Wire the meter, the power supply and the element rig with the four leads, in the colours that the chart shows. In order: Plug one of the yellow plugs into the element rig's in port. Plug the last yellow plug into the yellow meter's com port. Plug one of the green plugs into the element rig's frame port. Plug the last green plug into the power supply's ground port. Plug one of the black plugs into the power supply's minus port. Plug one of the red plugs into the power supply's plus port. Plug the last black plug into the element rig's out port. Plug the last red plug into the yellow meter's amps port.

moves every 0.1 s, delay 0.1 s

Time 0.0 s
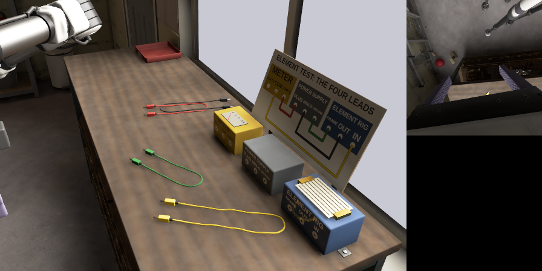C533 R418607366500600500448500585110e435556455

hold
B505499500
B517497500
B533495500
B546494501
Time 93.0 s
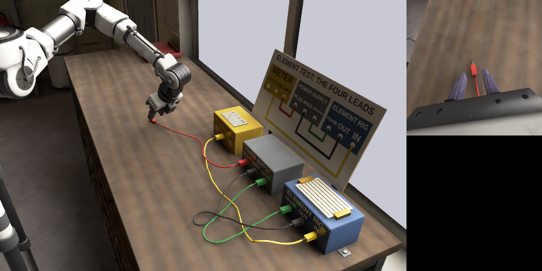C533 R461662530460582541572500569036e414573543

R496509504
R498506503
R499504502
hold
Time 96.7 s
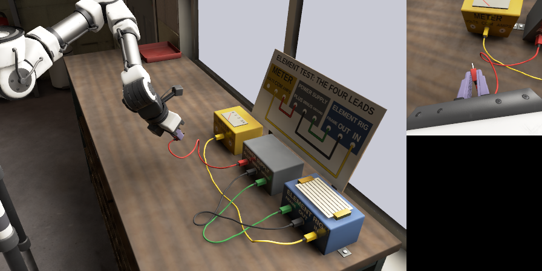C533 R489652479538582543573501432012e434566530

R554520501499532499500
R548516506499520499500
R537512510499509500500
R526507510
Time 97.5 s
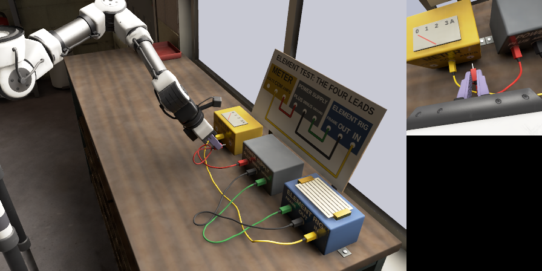C533 R516661482552582524542500409012e435573532

hold
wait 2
R503501502
R506501503
R506501503
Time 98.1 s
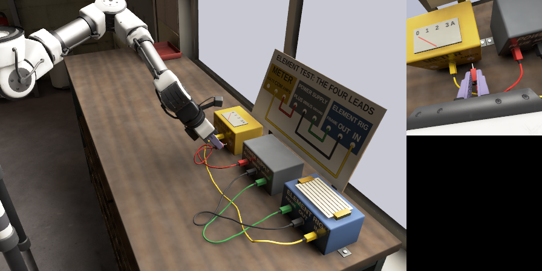C533 R517661483552582524542500409012e435573532

R504501503
R504501503
R504501502
R504501501
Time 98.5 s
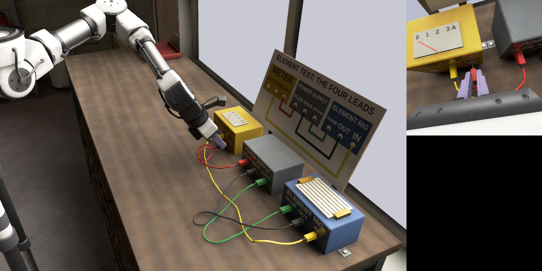C533 R520661484552582524542500409012e435574531

R503500501
R504500502
R504500502
R504500502
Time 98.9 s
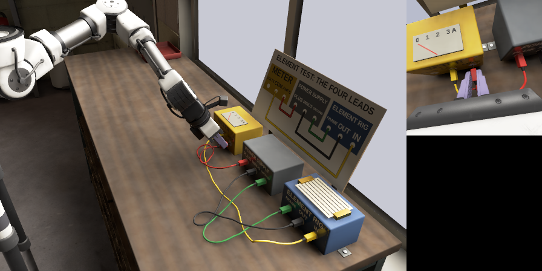C533 R521661485552582524542500409012e436574531

hold
R501500500501500499500
hold
hold
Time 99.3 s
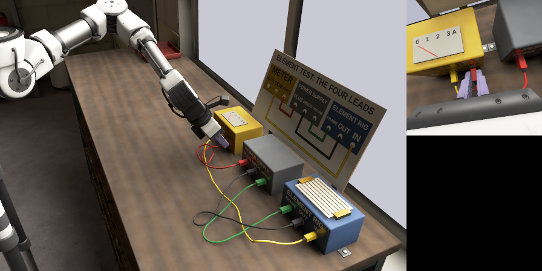C533 R521661485552582524542500409012e436574531

R504500502
R507500503
R509500504
R510500504500500499500e502498498
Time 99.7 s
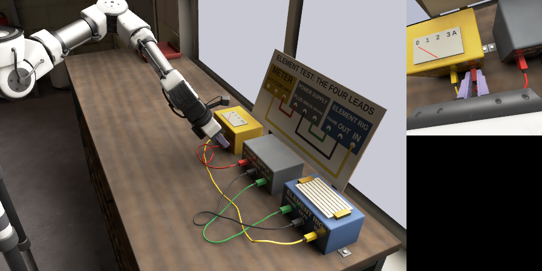C533 R522661485552582524542500409012e436574531

R508500504
hold
R505500503
R503500501
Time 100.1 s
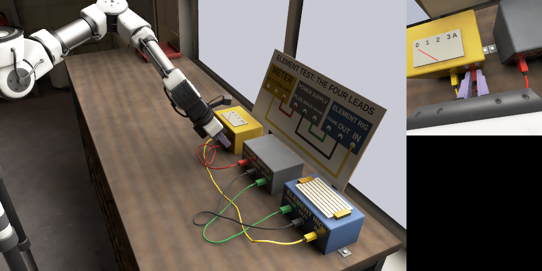C533 R523661486551583524542500409012e437573530

R501500500
R500500499
hold
R500500499
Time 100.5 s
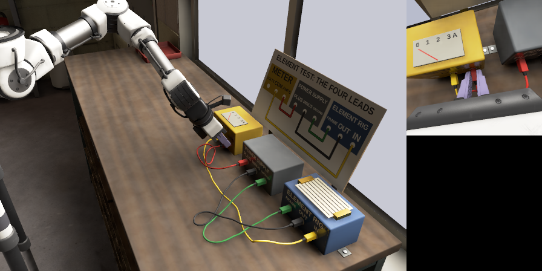C533 R523661486552582524542500409012e437573531

hold
hold
hold
R500500499500500500520
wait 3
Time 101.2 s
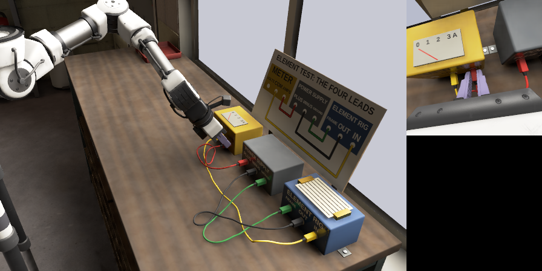C533 R523661485552582525542500409020e437574530

hold
hold
R499499500
R494491498
R488482495500500500528
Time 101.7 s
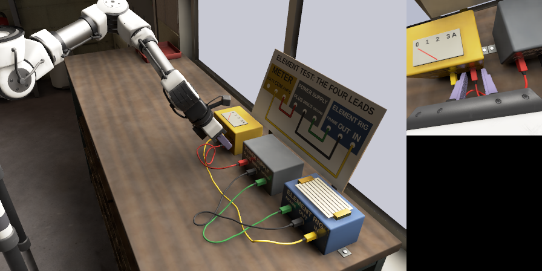C533 R522661485552582524542500409032e437573530

R481472489
R477464482e487489506
R476461475e492493503
R478462470e499499500
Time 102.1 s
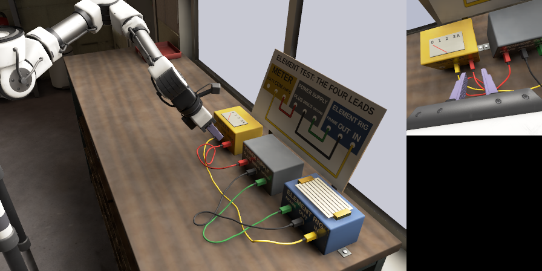C533 R514647479552582524542500409040e432568532

R481463464e508496493
R483466460e514492487
R486468459e521500484
R488472460e523502482
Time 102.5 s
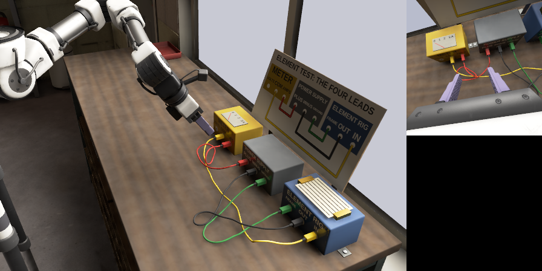C533 R506632463552582524542500409060e435565529

R492480469
R495487479
R498493490
R499498497
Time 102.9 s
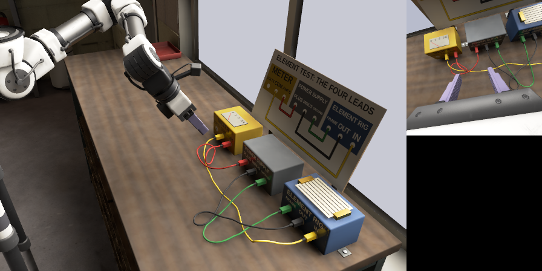C533 R503624451552582524542500409060e442564522

R500500500
hold
hold
hold
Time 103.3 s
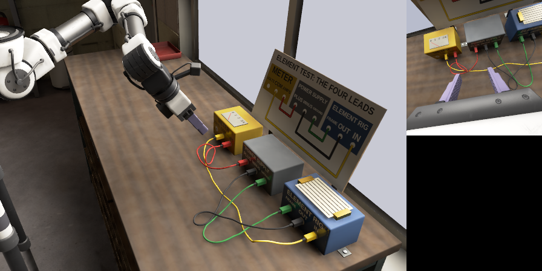C533 R503624451552582524542500409060e443564522

hold
hold
hold
hold
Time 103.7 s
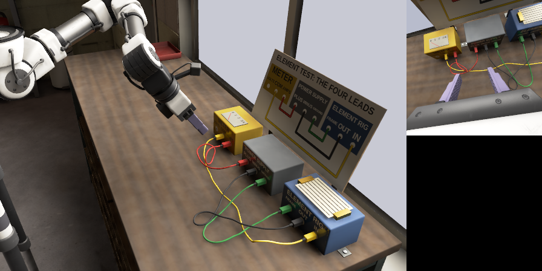C533 R503624451552582524542500409060e443564522

done
